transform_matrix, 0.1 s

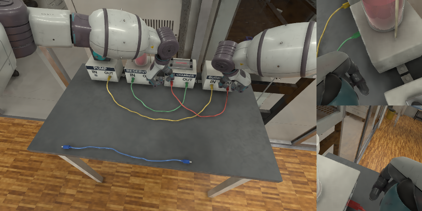R 727 -271 68, 21 8 -97, -4 -100 -9, 12, tips 24 35 133, 26 81 136, 8 54 93. L 732 44 66, 15 -47 -87, 9 -87 49, 13, tips 24 -35 134, 26 -81 136, 9 -55 92. Base. Head 7 53. Camera 164 9 628, 60 7 -80, 12 -99 0
right matrix: 0.976 -0.038 0.215 0.727 -0.056 -0.995 0.078 -0.271 0.211 -0.088 -0.974 0.068; gripper: 0.012; thumb: 0.024 0.035 0.133; index: 0.026 0.081 0.136; middle: 0.008 0.054 0.093
left matrix: 0.985 0.086 0.152 0.732 0.149 -0.867 -0.475 0.044 0.091 0.490 -0.867 0.066; gripper: 0.013; thumb: 0.024 -0.035 0.134; index: 0.026 -0.081 0.136; middle: 0.009 -0.055 0.092
base: 0.000 0.000 0.000
head: 0.122 0.925

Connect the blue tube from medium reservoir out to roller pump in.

right matrix: 0.971 -0.111 0.211 0.704 -0.125 -0.991 0.053 -0.253 0.203 -0.078 -0.976 0.080; gripper: 0.013; index: 0.026 0.082 0.136
left matrix: 0.973 0.161 0.163 0.711 0.218 -0.870 -0.442 0.079 0.070 0.465 -0.882 0.079; gripper: 0.012; index: 0.025 -0.081 0.136
